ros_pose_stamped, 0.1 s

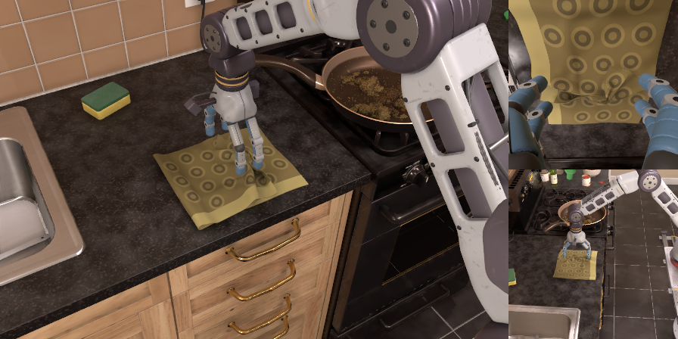R 891 102 81, 0 0 -100, 100 0 0, 111, tips 19 -64 147, 18 64 147, -18 64 146, -18 -64 147. Base. Camera 196 469 772, 62 -37 -69, -50 -87 2
pose: {position: {x: 0.8913, y: 0.1021, z: 0.0806}, orientation: {x: 0.707, y: 0.707, z: -0.001, w: 0.002}}
gripper: {position: 0.1112}
thumb: {thumb_x: 0.0189, thumb_y: -0.0636, thumb_z: 0.1467}
index: {index_x: 0.0184, index_y: 0.0635, index_z: 0.1471}
middle: {middle_x: -0.0184, middle_y: 0.0638, middle_z: 0.1465}
ring: {ring_x: -0.0184, ring_y: -0.0642, ring_z: 0.1468}
base: {forward: 0.0000, left: 0.0000, turn_left: 0.000}

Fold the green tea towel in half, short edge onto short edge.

pose: {position: {x: 0.8917, y: 0.0720, z: 0.0946}, orientation: {x: 0.708, y: 0.706, z: -0.002, w: 0.002}}
gripper: {position: 0.1116}
thumb: {thumb_x: 0.0189, thumb_y: -0.0637, thumb_z: 0.1467}
index: {index_x: 0.0184, index_y: 0.0644, index_z: 0.1471}
middle: {middle_x: -0.0184, middle_y: 0.0642, middle_z: 0.1467}
ring: {ring_x: -0.0184, ring_y: -0.0642, ring_z: 0.1469}
base: {forward: 0.0000, left: -0.0001, turn_left: 0.000}
